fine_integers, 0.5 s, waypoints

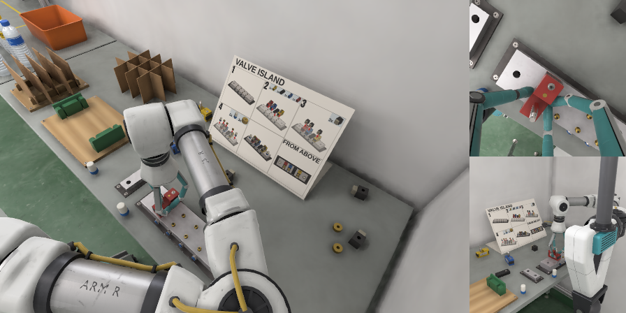R 351 -203 68, 1 3 -100, 8 -100 -3, 18, tips 0 -31 199, 1 6 197, -8 5 196. Base. Camera 173 -570 696, 51 42 -75, 65 -76 2
35087,-20259,6778,-31086,-1285,-124,1796,0,-3088,19856,114,574,19671,-796,502,19617,0,0,0

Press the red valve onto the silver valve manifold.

35023,-20318,6658,-31073,-1284,-130,2057,0,801,18551,-590,-2336,18666,137,-1850,18719,2,10,1
